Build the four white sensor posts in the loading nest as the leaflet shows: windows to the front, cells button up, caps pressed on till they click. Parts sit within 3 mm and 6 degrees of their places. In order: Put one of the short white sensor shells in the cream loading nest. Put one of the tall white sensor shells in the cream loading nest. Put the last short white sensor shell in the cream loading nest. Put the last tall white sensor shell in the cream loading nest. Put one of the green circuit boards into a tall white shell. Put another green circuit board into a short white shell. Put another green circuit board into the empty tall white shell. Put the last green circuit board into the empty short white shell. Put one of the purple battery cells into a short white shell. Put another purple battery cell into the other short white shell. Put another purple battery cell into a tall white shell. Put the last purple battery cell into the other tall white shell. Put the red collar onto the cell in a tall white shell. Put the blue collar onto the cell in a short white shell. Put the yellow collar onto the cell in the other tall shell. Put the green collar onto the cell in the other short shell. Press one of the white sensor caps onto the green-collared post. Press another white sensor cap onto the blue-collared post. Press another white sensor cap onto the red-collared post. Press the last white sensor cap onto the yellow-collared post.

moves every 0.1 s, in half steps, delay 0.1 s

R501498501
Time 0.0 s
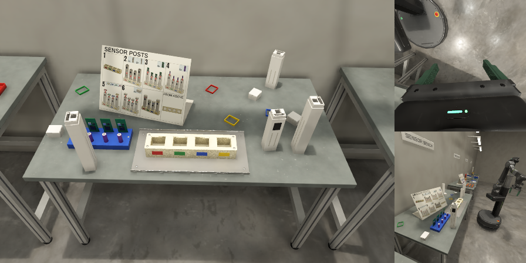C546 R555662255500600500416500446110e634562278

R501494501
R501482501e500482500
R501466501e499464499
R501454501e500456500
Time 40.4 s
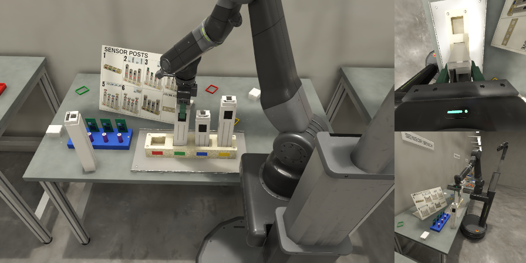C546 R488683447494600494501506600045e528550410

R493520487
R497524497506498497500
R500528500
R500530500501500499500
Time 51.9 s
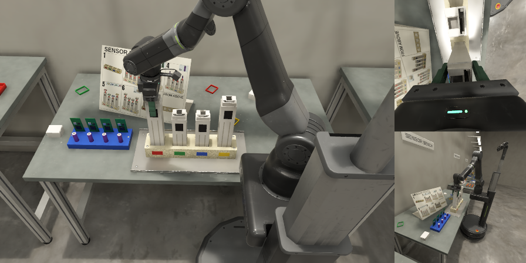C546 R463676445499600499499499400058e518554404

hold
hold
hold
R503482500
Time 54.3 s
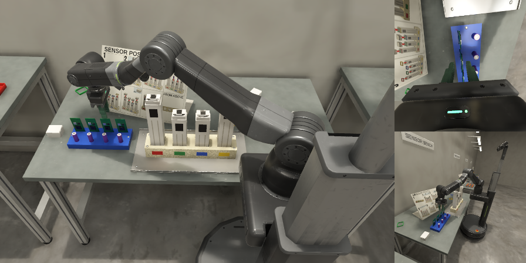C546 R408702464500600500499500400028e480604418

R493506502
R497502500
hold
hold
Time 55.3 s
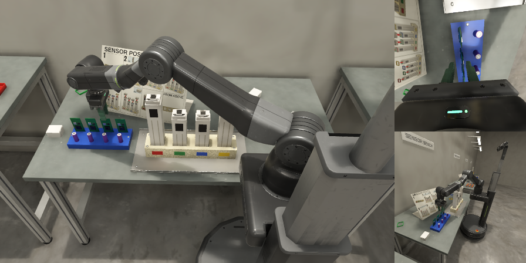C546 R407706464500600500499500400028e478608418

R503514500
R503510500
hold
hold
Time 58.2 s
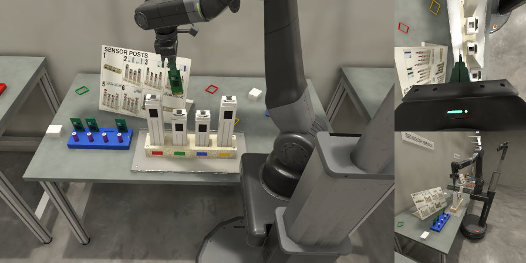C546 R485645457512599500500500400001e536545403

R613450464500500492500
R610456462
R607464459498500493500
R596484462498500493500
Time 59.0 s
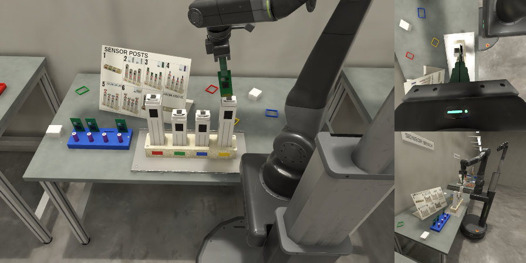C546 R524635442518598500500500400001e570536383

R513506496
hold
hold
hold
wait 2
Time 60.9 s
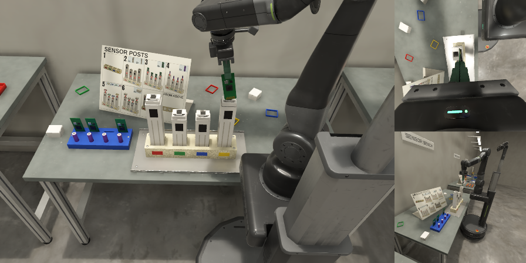C546 R527637441519598500500500400001e571536382

R503508500
R504508501
R501508504
R500504508
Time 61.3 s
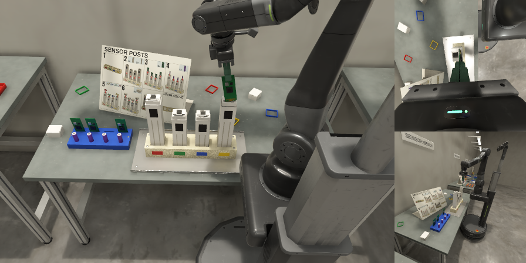C546 R527639441520598499500499400001e570536382

hold
R501500504
R501500501
hold
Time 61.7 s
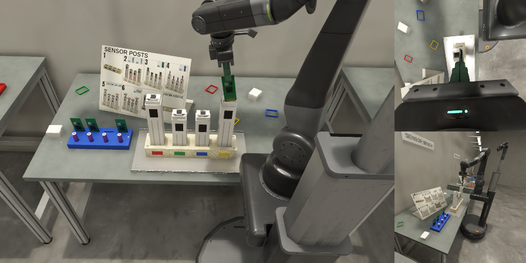C546 R527640442520598499500499400001e569536383

hold
R494500500
R489500500501500501500
R499502501502500510500
R514504500500500520500
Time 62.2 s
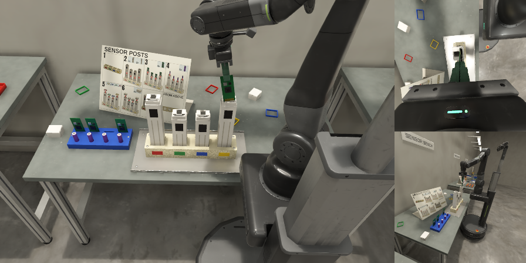C546 R525640442519598500500500400001e568536384

R523506500500500525500
R523508500502500524500
R517520500500500514500
R507534498
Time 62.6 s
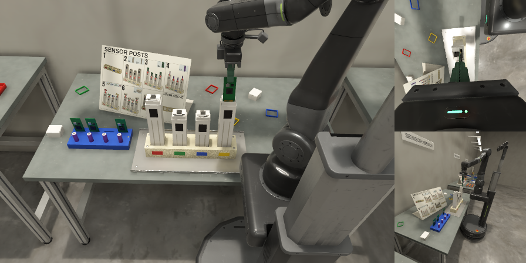C546 R529641442503600500500500400001e575536378

R501548499
R504556499
R504554499
R501548499
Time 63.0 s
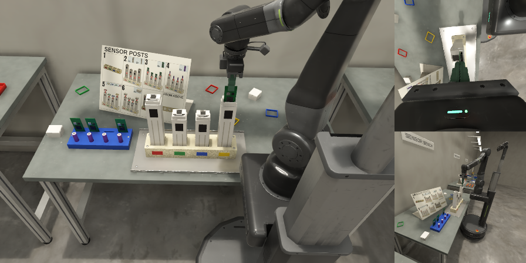C546 R530651442501600500500500400001e571536382

R501538499
R503526500
R503516500
R501510501
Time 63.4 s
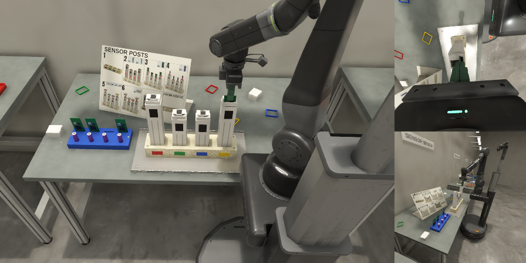C546 R531660442501600500500500400001e566536387

hold
R500502500
hold
hold
R500500500
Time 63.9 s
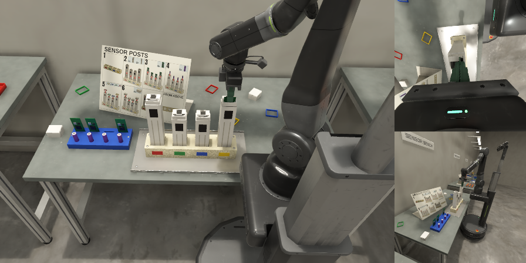C546 R530661442501600500500500400001e565536388

hold
hold
hold
R501500501500500500516
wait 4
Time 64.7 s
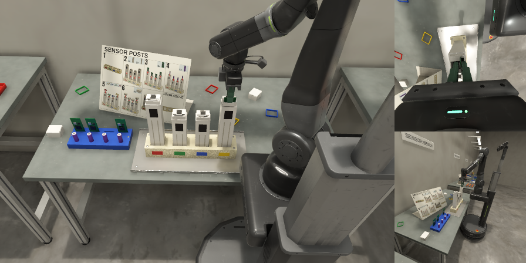C546 R530661442501600500500500400017e565536388

hold
hold
R500484497
R501466496
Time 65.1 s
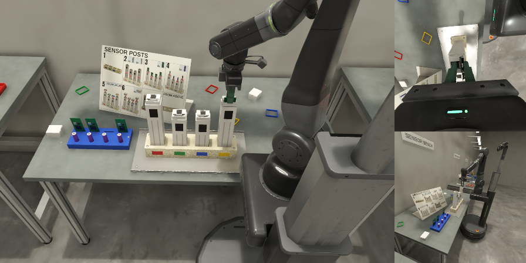C546 R530661442501600500500500400017e565536388

R503456497
R503456500
R501472501
hold
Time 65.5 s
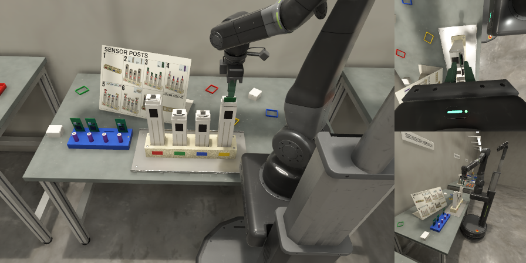C546 R531653442501600500500500400017e570536382

hold
hold
R501500499 B500501500
B498508500
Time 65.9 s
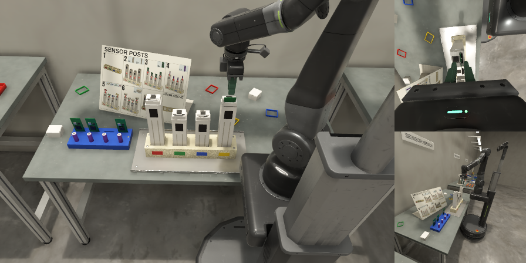C546 R531652442501600500500500400017e571536382

B494522501
B489537501
B487547501
B486550501
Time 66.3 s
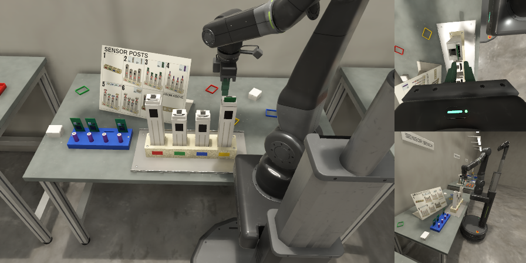C546 R522652439501600500500500400017e562536379

B487548502
B489540501
B492528501
B496513500
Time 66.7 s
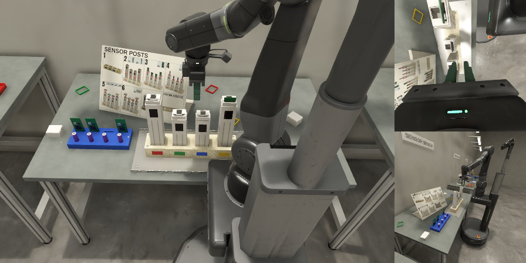C546 R500652433501600500500500400017e541536374

hold
hold
hold
hold
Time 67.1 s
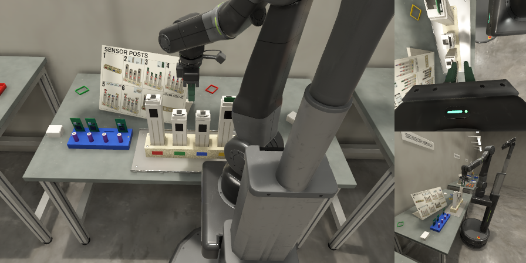C546 R497652432501600500500500400017e538536373

hold
hold
R485500504500500500511
R462500510
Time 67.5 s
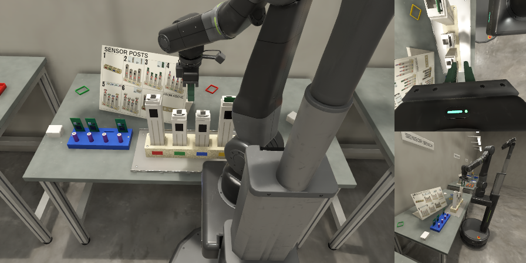C546 R497652432501600500500500400017e538536373

R434502519
R414504525
R397510531
R386512534
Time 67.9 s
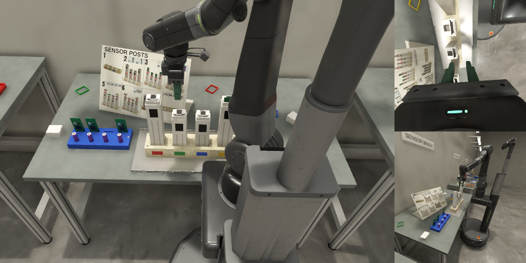C546 R483652436501600500500500400028e528537380

R382512536
R383512534
R390520533
R399534533
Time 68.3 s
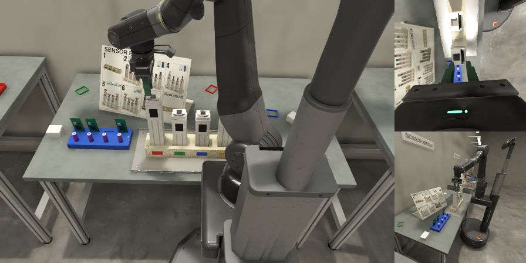C546 R457655444502600500500500400028e509542391

R407556532
R410572532
R411576531501502504500
R411576531
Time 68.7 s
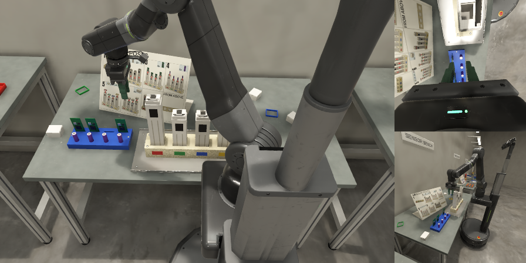C546 R435667452502600500500499400028e489553401

R409576531
R404578530
R404578527
R408576525
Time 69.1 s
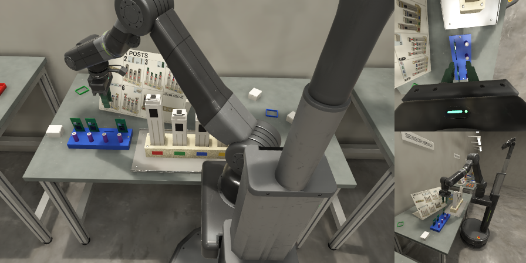C546 R414684459501600500500500400028e470570410

R423564522
R438548515
R455532509
R472522506
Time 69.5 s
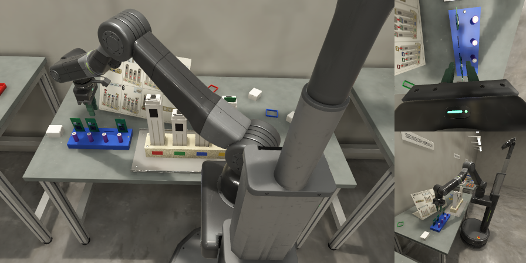C546 R396699464501600500500500400028e456590414

R485512504
R492506503
R499502501
hold
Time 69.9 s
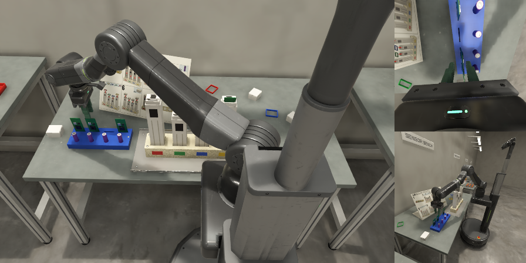C546 R392703465500600500500500400028e453595415

hold
R501498499
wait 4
R503496497
hold
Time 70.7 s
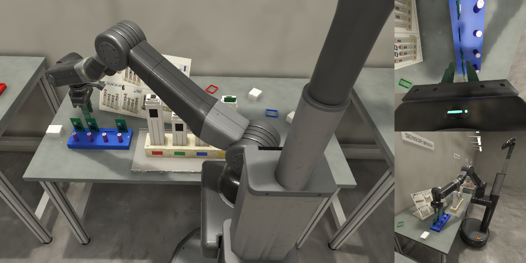C546 R391703465500600500500500400028e453596415

hold
hold
R503510497
R503522494
R501524496
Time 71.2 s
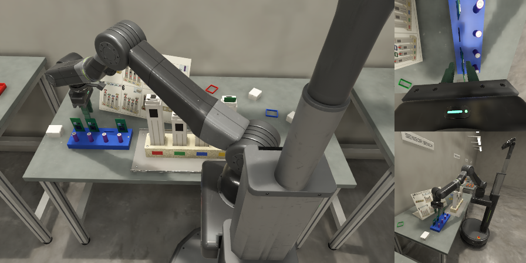C546 R392704465500600500500500400028e453596415

R503520497500500500472
R504516499
R504510499
hold
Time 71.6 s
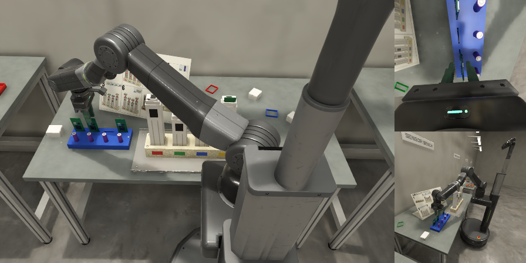C546 R392709464500600500500500400028e452598416

R501500499
hold
R501498499
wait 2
R500484500
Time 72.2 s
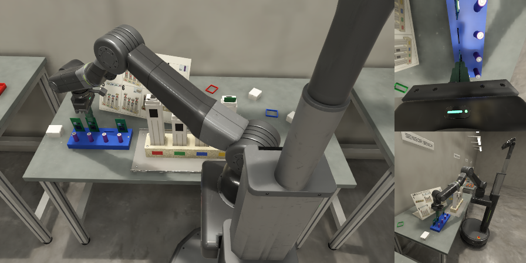C546 R392709464500600500500500400001e452599416

R501468501
R506454500
R513444496
R534426491500500497500
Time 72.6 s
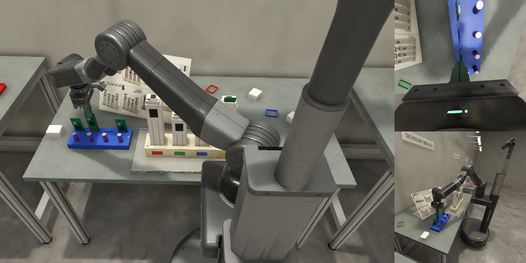C546 R392702464500600500500500400001e453595415

R556412485
R569404481500500497500
R575402481500500494500
R576400482498500493500
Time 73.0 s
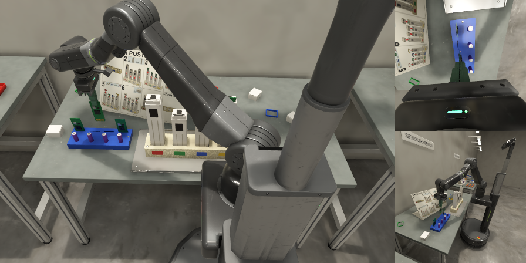C546 R405683461502600500500500400001e463578411

R576398482500500494500
R578398480500500494500
R582398479500500494500
R580398480500500494500
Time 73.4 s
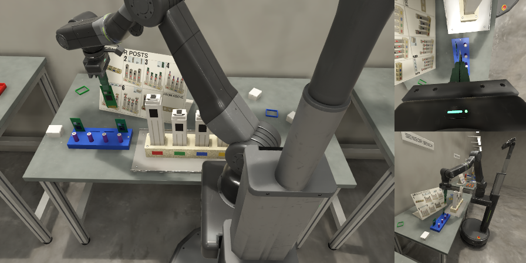C546 R421660457506600500500500400001e479561405

R578398483500500494500
R575402483500500494500
R576410482498500493500
R583434480498500493500
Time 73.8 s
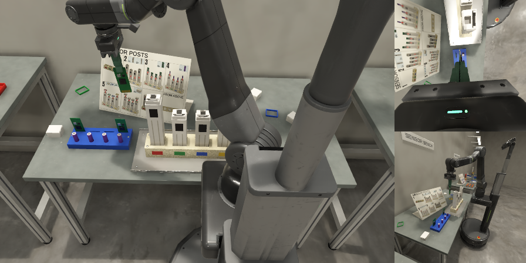C546 R438639453509600500500500400001e496548397

R589460478500500494500
R601482473500500492500
R613496470500500492500
R610506473500500492500
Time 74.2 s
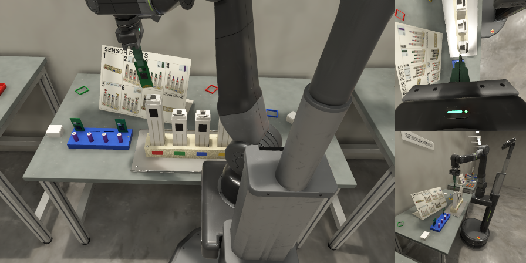C546 R459631448514599500500500400001e512541389

R599514476
R572532483500500494500
R547552489
R527568495
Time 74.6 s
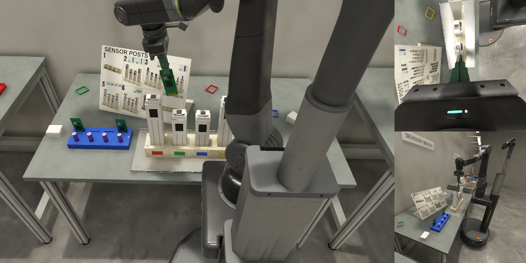C546 R478637443518598500500500400001e524537383

R517572497
R511556497
R507536498
R507522498
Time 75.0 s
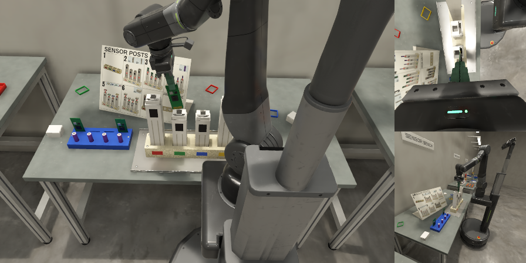C546 R481651442519598500500500400001e520538386

R506512500
R504504499
hold
hold
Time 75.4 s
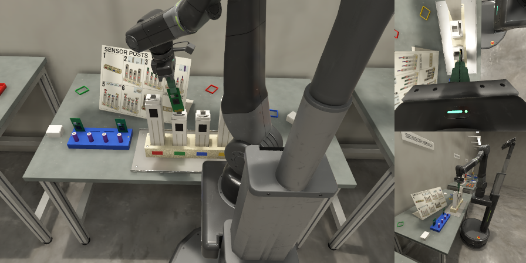C546 R482653442518598500500500400001e519539387

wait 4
R500502500
hold
hold
R503498500
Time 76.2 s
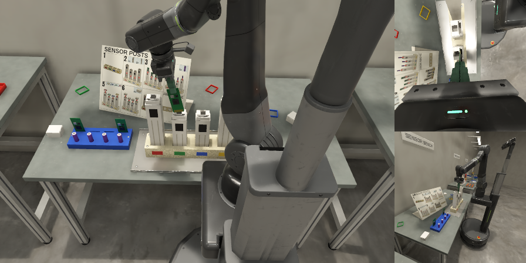C546 R482653442518598500500500400001e518539387

hold
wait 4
R503502497499502499500
R506506497
R506510497
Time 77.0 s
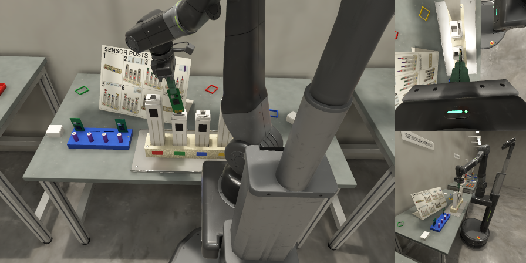C546 R482654442519598499499499400001e518539387

R503510497
R501510499
R501508501
R501506501
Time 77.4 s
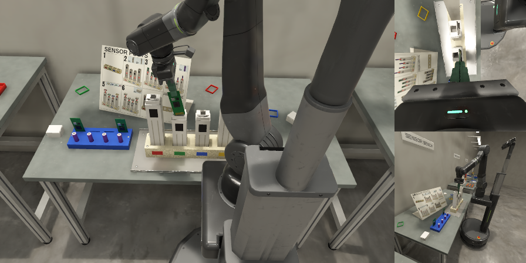C546 R482656442519598499499499400001e517539388

R501502504
R502500507
hold
hold
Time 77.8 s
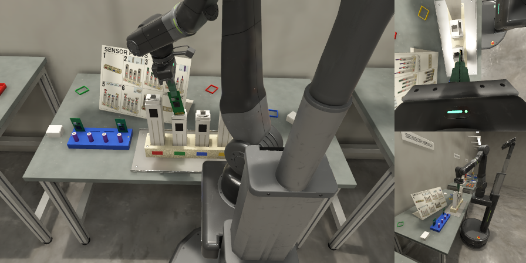C546 R482657443519598499499499400001e516540389

hold
R496498499
R492498500501500501500
R500500500502500510500
R516502498502500521500
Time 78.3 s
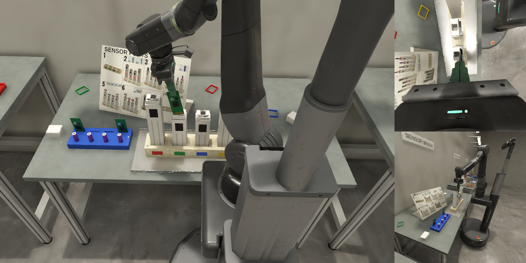C546 R481657443519598499499500400001e516540389

R525504500500500525500
R524510498500500523500
R516520498500500514500
R507532498
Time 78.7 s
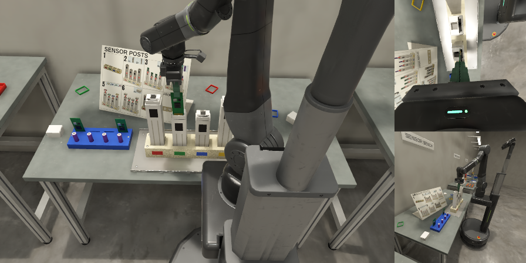C546 R485658443502600500499500400001e523538386

R501546499
R501556499
R501556499
R501550499
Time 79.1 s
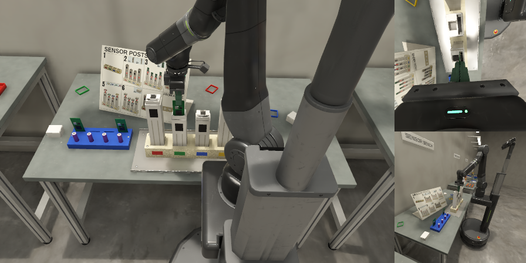C546 R486668443500600500499500400001e518540391

R503538497
R501528499
R501518499
R501508499
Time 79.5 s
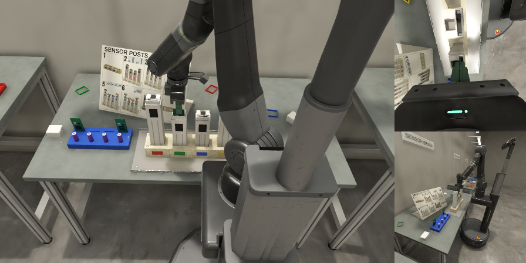C546 R486678442500600500499500400001e512543397

R503502500
hold
hold
R501502499500500500516
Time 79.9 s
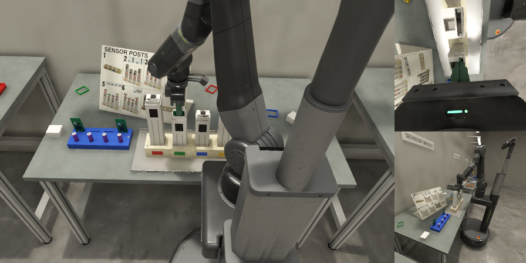C546 R486679442500600500499500400001e511543398

hold
hold
hold
hold
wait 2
